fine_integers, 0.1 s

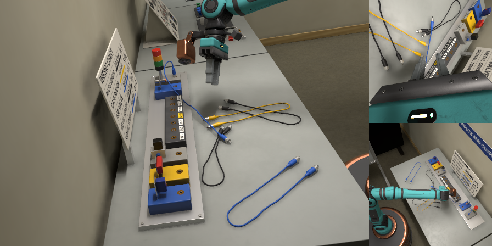R 602 -307 135, 36 43 -83, 67 50 55, 28. Camera 1005 703 627, -24 -83 -50, -93 35 -14
60168,-30692,13546,12383,25856,8582,2752

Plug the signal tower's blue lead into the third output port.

61494,-27218,12406,14891,26708,8137,2752
